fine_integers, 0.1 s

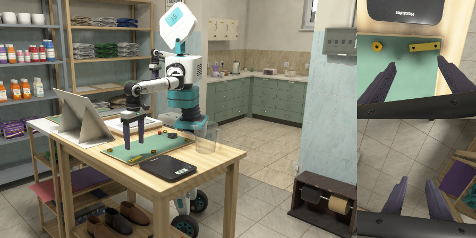R 379 -360 178, 0 0 -100, 19 98 0, 38. L 78 806 80, 1 -2 -100, 29 96 -2, 88. Base. Camera -470 2057 572, 25 -93 -26, -97 -26 1
37852,-36024,17812,2949,31238,-67,3799,7754,80594,7957,4530,30975,-286,8799,0,0,0

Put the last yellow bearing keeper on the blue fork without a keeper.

37834,-36061,17746,2952,31242,-80,3799,6122,82874,6957,5357,30959,-199,8799,-4,-3,-2
